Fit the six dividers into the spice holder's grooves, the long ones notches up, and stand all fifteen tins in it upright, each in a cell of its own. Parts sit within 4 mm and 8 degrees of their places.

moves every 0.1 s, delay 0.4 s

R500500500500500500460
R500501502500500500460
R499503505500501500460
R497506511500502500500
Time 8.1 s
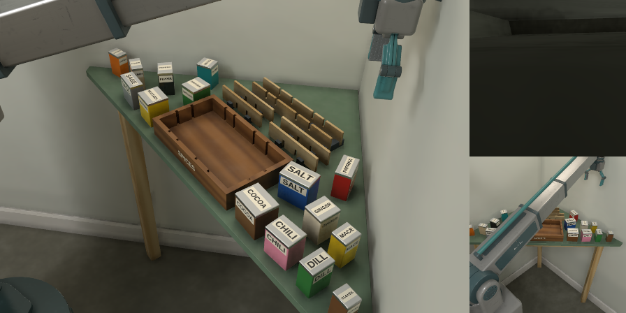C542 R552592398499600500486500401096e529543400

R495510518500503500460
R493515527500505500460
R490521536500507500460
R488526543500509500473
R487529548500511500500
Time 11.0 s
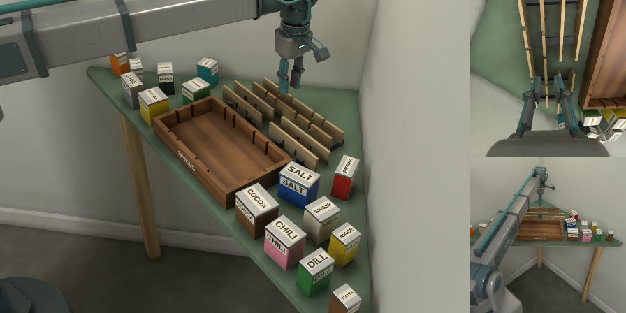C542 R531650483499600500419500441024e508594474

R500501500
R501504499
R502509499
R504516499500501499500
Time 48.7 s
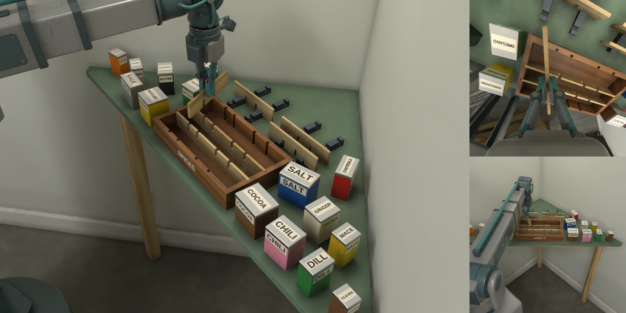C542 R481647474500600500582500443005e459592463

R492507494500514500500
R495512496
R497517498500504500500
R499518499
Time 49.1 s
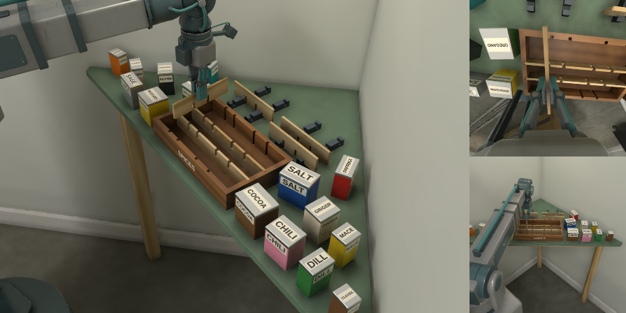C542 R478647471499600500567501426005e456592461

R499515499
R500509500
hold
R500502500
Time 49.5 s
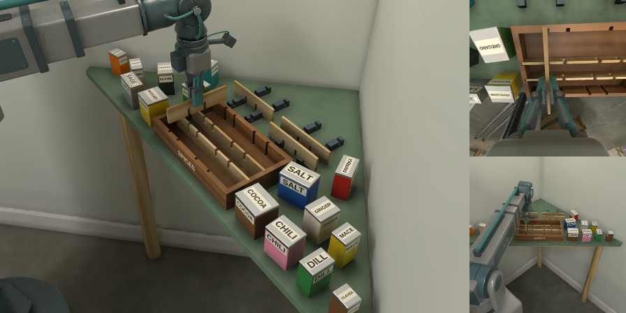C542 R476651470499600500559501420005e453595459

hold
hold
hold
hold
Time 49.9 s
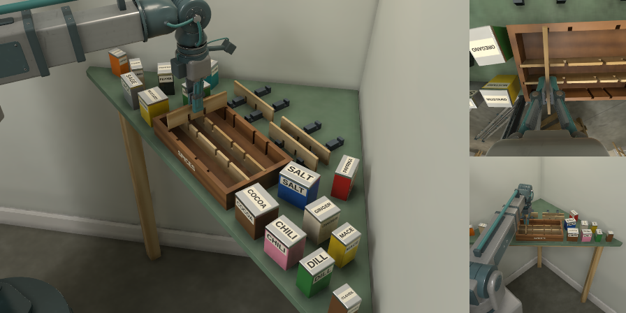C542 R476654469499600500559501419005e453598459

R500501500
R499502500
R499503500499501499500
R499504500
hold
R500503499
hold
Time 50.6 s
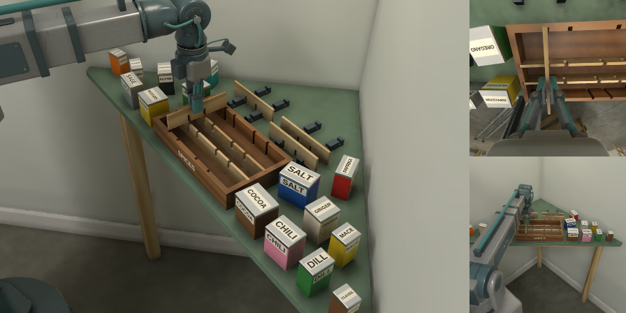C542 R476655469500600500559500419005e453599459

hold
R501502498
hold
hold
hold
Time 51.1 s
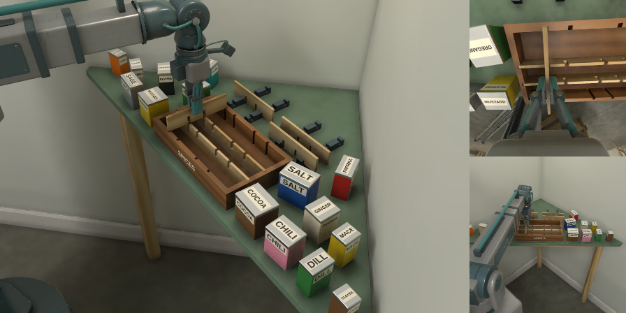C542 R475656469500600499559499419005e453600460

hold
hold
hold
hold
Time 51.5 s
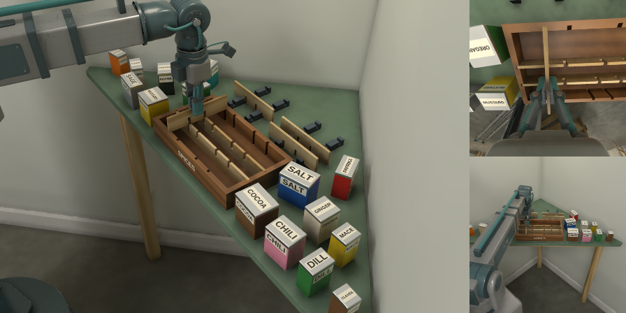C542 R476656469500600499559499419005e453600459

hold
R501503500
R501506500
R501509500
R502510499
R501509499
R500508500
R500507500
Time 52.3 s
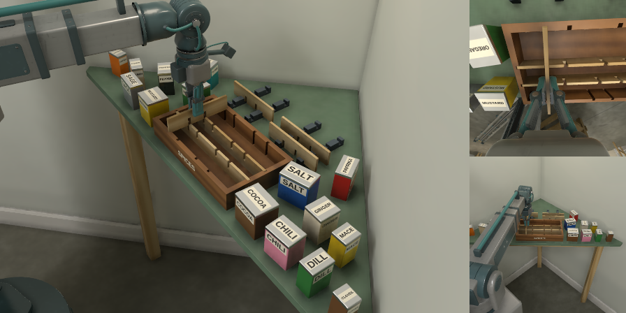C542 R476657469500600499559499419005e453601459

R500506500
R500506500
R500507500
R499509500
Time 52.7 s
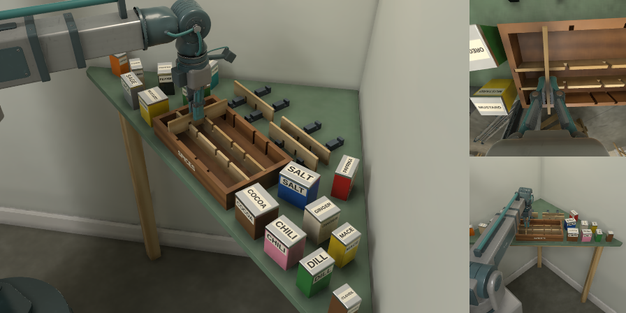C542 R476660469500600500559500419005e453604459

R499512501
R500511501
R500509501
R501507500
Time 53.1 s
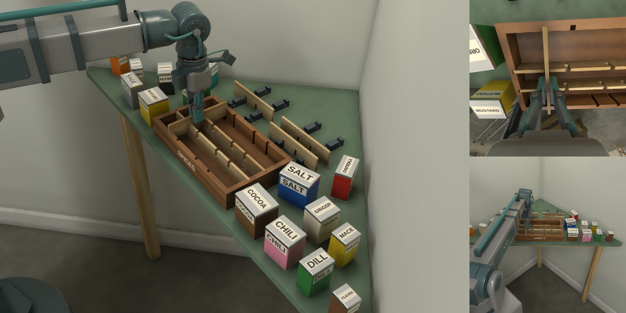C542 R476662469500600499559499419005e453605459

hold
hold
hold
hold
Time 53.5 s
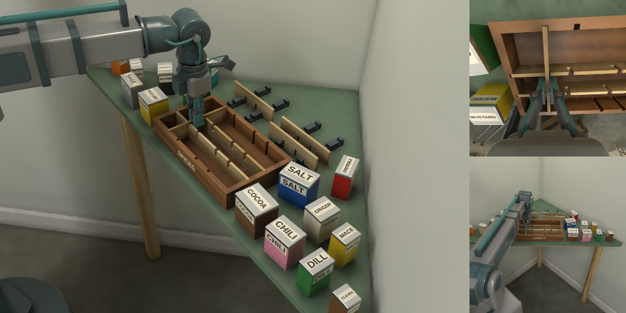C542 R476665469500600499559499419005e453608459

hold
hold
R500501500500500500518
hold
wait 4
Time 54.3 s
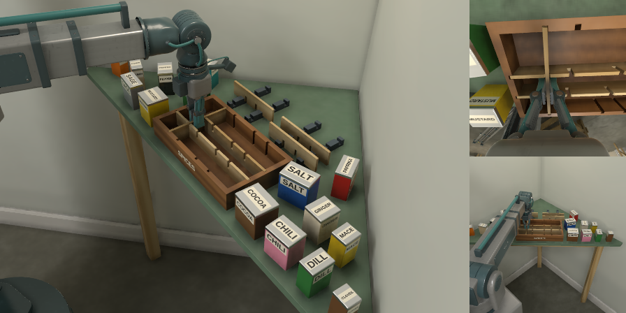C542 R476666469500600499559499419005e453608459

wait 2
R500496500
R500492499
R500483499
R501476500
R504473503500503500500
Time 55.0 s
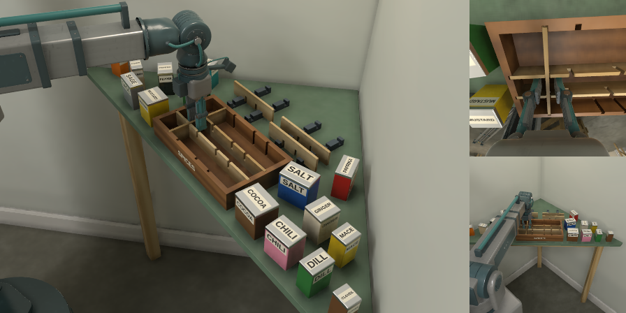C542 R476666469500600499559499419024e453608459

R507475506500507500500
R510482509500513500500
R513489511500518500500
R515495513500522500500
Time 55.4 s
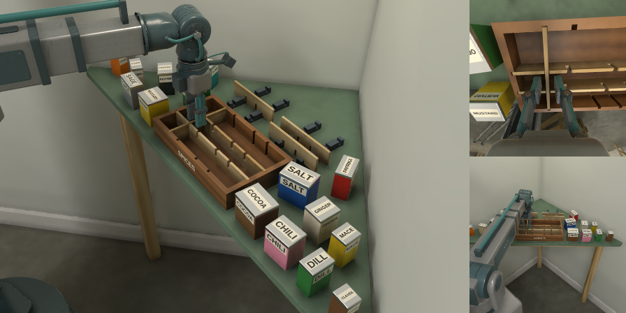C542 R476662469500600499559499419024e453605459

R516499514500523500500
R517501515500524500500
R518502515500524500500
R518502516500524500500
